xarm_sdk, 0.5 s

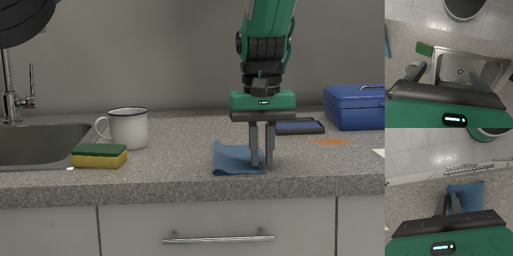R 520 -547 933, -1 1 -100, -2 100 1, 14. L 569 -101 1181, 0 0 -100, 0 100 0, 110. Camera -448 -442 1221, 97 2 -23, 1 -100 -4
right.set_servo_cartesian([520.0, -546.6, 932.6, 179.2, -0.3, -178.6])
right.set_gripper_position(111)
left.set_servo_cartesian([569.5, -101.1, 1181.3, 179.9, -0.1, -179.9])
left.set_gripper_position(850)

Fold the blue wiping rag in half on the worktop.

right.set_servo_cartesian([509.9, -559.3, 922.4, 180.1, -0.5, -178.7])
right.set_gripper_position(88)
left.set_servo_cartesian([569.3, -101.8, 1181.2, 179.9, -0.1, -179.9])
